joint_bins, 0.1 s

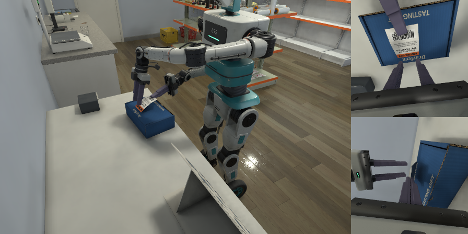R joints -20 8 -22 120 -8 -19 -80, 473 -66 915, 92 35 -18, -18 -2 -98, 0. L joints 88 -3 -99 61 78 -78 76, 570 -44 925, 25 5 -97, -17 99 0, 40. Torso joints 408. Base. Camera 761 954 1522, -31 -75 -58, -92 39 -1

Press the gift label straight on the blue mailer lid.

128 128 128 127 128 130 128 0 127 128 128 128 127 129 128 80 128 128 128 128
